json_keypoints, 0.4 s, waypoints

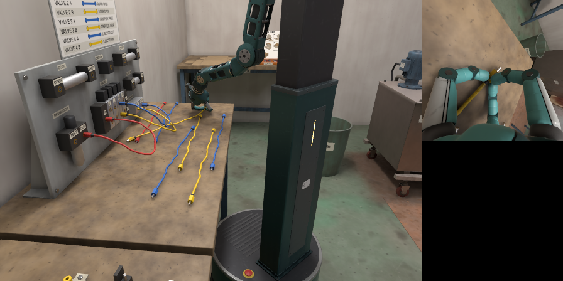R 472 -24 811, 27 -61 -75, -63 -70 34, 8, tips 0 -16 137, 5 3 131, -14 8 136. Base. Camera -690 864 1290, 71 -56 -42, -62 -78 -2
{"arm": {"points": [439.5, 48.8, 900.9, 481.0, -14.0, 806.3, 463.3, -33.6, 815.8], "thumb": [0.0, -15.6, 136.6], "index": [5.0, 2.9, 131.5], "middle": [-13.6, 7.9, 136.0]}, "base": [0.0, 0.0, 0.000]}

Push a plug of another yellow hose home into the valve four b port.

{"arm": {"points": [439.3, 48.6, 928.8, 478.7, -17.1, 835.8, 466.1, -31.1, 842.5], "thumb": [0.0, -8.6, 130.5], "index": [8.9, 4.6, 135.0], "middle": [-6.6, -0.2, 129.0]}}
